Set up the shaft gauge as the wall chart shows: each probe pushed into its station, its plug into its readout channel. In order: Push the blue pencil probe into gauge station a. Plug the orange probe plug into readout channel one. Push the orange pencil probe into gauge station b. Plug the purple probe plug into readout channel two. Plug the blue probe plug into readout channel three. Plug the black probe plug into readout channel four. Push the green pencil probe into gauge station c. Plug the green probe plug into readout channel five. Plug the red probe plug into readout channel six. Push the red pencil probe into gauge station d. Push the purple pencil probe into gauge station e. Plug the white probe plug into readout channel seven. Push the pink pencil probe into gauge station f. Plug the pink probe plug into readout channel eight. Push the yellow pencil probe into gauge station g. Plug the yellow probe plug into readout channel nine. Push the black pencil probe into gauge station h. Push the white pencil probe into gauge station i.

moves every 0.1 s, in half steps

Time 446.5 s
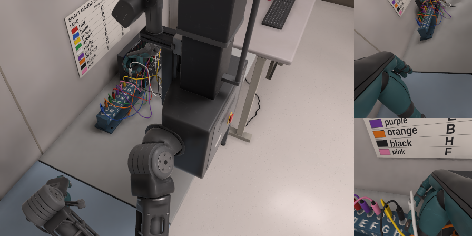C549 R451755538472577443410499543002t518534606i519557608m506545562r490544555e563758523 L423731361500600500525500403096t515512623i521394624m504394625r487393622e488737305

R500504500
R498506499
R498508499
R500508500
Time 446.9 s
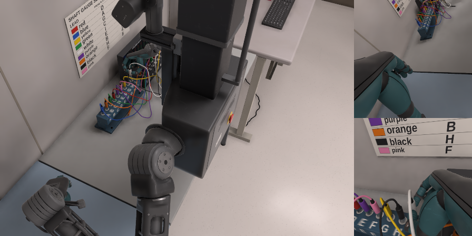C549 R451757537472577443410499543002t518534606i519557608m506545562r490544555e563758522 L423731361500600500525500403096t515512623i521394624m504394625r487393622e488737305

R500510500
R500510500
R500512500
R500514500t501509496i501491495
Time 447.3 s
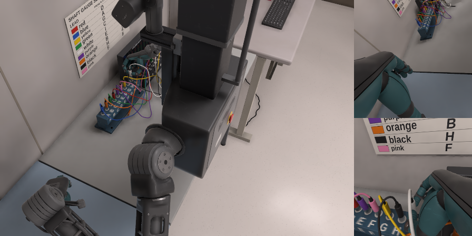C549 R451758538471577443410498543002t519534606i519557608m506545562r490544555e563758521 L423731361500600500525500403096t515512623i521394624m504394625r487393622e488737305

R501498498t501511494i502489493
hold
Rt501512494i500488493
Rt502512494
